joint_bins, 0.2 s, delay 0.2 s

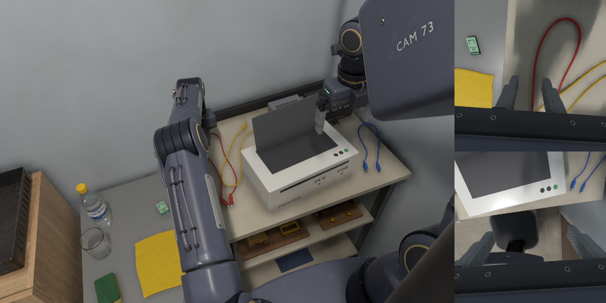R joints -7 10 11 98 -21 79 23, 402 -192 288, 0 0 -100, 0 -100 0, 110. L joints -9 72 -6 37 -15 73 20, 675 126 61, 1 0 -100, 14 -99 0, 35. Torso joints 505. Base. Camera -79 183 825, 67 -12 -74, -27 -96 -9

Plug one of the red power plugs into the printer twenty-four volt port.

128 128 128 128 128 128 128 255 128 121 132 138 125 125 107 93 128 128 128 128
